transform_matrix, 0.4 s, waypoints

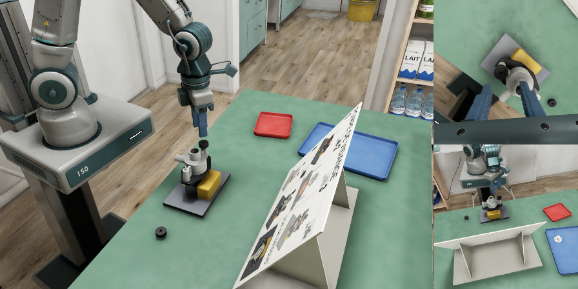R 418 141 190, 0 0 -100, 81 -59 0, 40. Camera 891 -442 674, -48 66 -59, 83 56 -4
matrix: 0.587 0.810 -0.001 0.418 0.810 -0.587 -0.002 0.141 -0.002 0.000 -1.000 0.190; gripper: 0.040

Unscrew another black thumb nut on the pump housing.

matrix: 0.797 0.604 -0.001 0.417 0.604 -0.797 -0.001 0.154 -0.002 0.000 -1.000 0.176
